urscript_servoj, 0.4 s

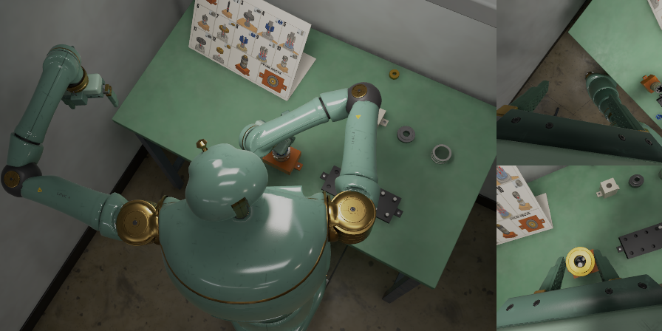R joints 88 15 -107 123 107 -132 15, 365 -86 1050, 43 -32 -85, -60 -80 0, 53. L joints 107 74 -82 103 154 -141 86, 394 420 1250, 0 0 -100, 0 -100 0, 110. Torso joints 448. Base. Camera -265 -117 2548, 34 8 -94, 0 -100 -9
servoj([1.5364, 0.2570, -1.8597, 2.1388, 1.8660, -2.3066, 0.2593]) # right
rq_move(131) # right
servoj([1.8613, 1.2924, -1.4373, 1.8033, 2.6791, -2.4595, 1.4964]) # left
rq_move(0) # left
set_torso([0.448])
set_base([0.000, 0.000, 0.0000])

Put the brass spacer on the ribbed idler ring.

servoj([1.4897, 0.2197, -1.8790, 2.0978, 1.8166, -2.2929, 0.2606]) # right
rq_move(155) # right
servoj([1.8608, 1.2936, -1.4366, 1.8035, 2.6792, -2.4587, 1.4950]) # left
set_base([0.000, 0.000, 0.0007])
